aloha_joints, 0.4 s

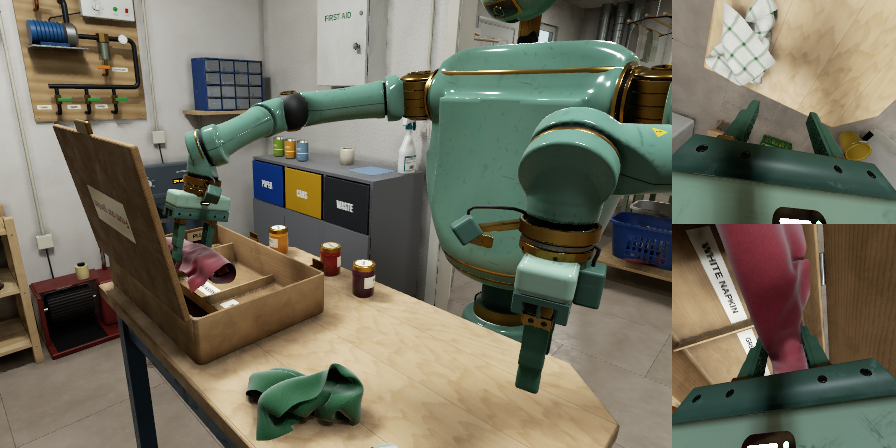R joints 85 47 -93 72 102 -78 -41, 601 -358 130, 25 0 -97, 97 1 25, 44. L joints 85 46 -85 91 118 -107 3, 509 265 173, 0 -1 -100, -97 -25 0, 66. Torso joints 389. Base. Camera 928 405 438, -65 -70 -30, -73 68 1
[1.489, 0.809, -1.482, 1.589, 2.056, -1.864, 0.053, 0.60, 1.490, 0.822, -1.621, 1.254, 1.775, -1.353, -0.716, 0.40, 0.389, 0.000, 0.000, 0.000]

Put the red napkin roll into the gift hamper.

[1.489, 0.809, -1.482, 1.589, 2.056, -1.864, 0.053, 0.60, 1.416, 0.737, -1.598, 1.085, 1.738, -1.257, -0.828, 0.36, 0.389, 0.000, 0.000, 0.000]
